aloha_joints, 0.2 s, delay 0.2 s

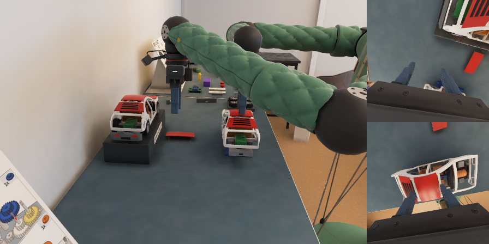R joints 93 -7 -85 96 -87 94 -90, 538 357 1006, 1 0 -100, 22 -98 0, 61. L joints 85 70 -72 107 85 -109 49, 705 512 1037, -4 16 -99, 23 -96 -16, 64. Torso joints 603. Camera 418 1312 1336, 29 -88 -38, -95 -32 1
[1.476, 1.216, -1.263, 1.867, 1.484, -1.910, 0.857, 0.58, 1.623, -0.114, -1.487, 1.681, -1.526, 1.637, -1.567, 0.55, 0.603]

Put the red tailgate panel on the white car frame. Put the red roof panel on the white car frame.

[1.476, 1.216, -1.263, 1.867, 1.484, -1.909, 0.857, 0.58, 1.626, -0.114, -1.486, 1.681, -1.527, 1.638, -1.567, 0.36, 0.603]
